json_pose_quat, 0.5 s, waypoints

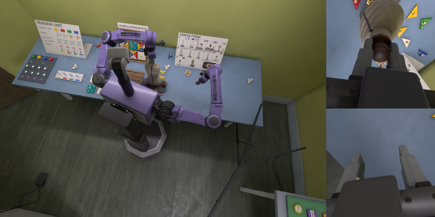R 440 -353 244, 8 33 -94, 97 -25 0, 57. L 361 9 375, 0 0 -100, 78 63 0, 26. Base. Camera -265 -390 1331, 32 16 -93, 44 -90 -1
{"right": {"position": [0.440, -0.353, 0.244], "rotation": [0.106, -0.777, -0.605, -0.137], "gripper": 0.057}, "left": {"position": [0.361, 0.009, 0.375], "rotation": [0.000, -0.432, -0.902, -0.002], "gripper": 0.026}, "base": [0.000, 0.000, 0.000]}

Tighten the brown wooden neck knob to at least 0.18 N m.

{"right": {"position": [0.440, -0.353, 0.243]}, "left": {"position": [0.361, 0.009, 0.374], "rotation": [-0.001, -0.887, -0.461, -0.002], "gripper": 0.017}}
